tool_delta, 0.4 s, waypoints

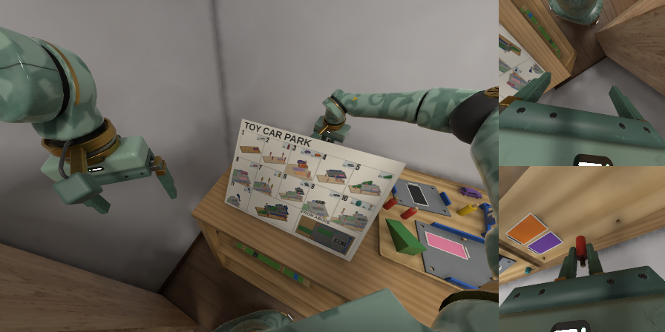R 320 435 536, 23 94 25, -75 1 66, 19. L -209 269 171, 1 100 0, -97 1 -26, 110. Base. Head -15 47. Camera 532, 0 73 69, 100 0 0

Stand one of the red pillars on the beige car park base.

R500500500500500500481 L500500500499499501500 B517520500
